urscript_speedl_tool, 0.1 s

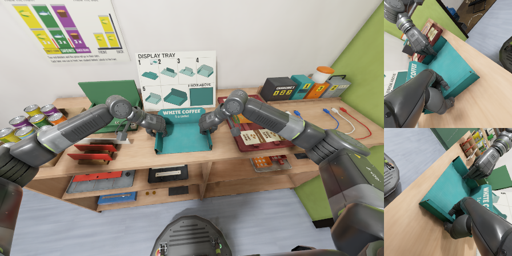R 83 476 397, 16 95 25, -99 17 -2, 0, tips 14 42 122, 16 62 124, 6 45 63, -10 43 56, -22 41 51. L -153 474 377, -6 98 20, -100 -4 -8, 7, tips 15 -33 123, 15 -65 125, 7 -44 69, -10 -41 61, -21 -40 55. Base. Head -5 44. Camera 495, 0 74 67, 100 -1 0

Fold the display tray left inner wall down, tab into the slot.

speedl(in_tool([0.000, 0.000, 0.000, 0.00, 0.00, 0.00]), a=5) # right
rq_move(254) # right
set_thumb([0.000, 0.000, 0.000]) # right
set_index([0.000, 0.000, 0.000]) # right
set_middle([0.000, 0.000, 0.000]) # right
set_ring([0.000, 0.000, 0.000]) # right
set_little([0.000, 0.000, 0.000]) # right
speedl(in_tool([0.000, 0.009, 0.002, 0.17, -0.03, 0.02]), a=5) # left
rq_move(255) # left
set_thumb([0.000, 0.000, 0.000]) # left
set_index([0.008, 0.020, 0.000]) # left
set_middle([0.000, 0.000, 0.000]) # left
set_ring([0.000, 0.000, 0.000]) # left
set_little([0.000, 0.000, 0.000]) # left
set_base([0.000, 0.000, 0.00])
set_head([0.00, 0.00])
